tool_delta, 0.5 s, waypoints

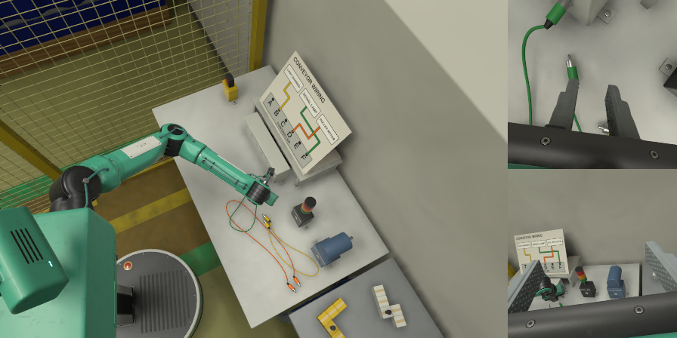R 14 800 -105, 71 15 69, 68 10 -73, 110. L 120 1366 474, 23 92 30, 81 -1 -59, 29. Base. Camera 1460, 4 92 39, 100 -5 0

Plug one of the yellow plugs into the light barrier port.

R500501499 L409578478530518442500 B500500500
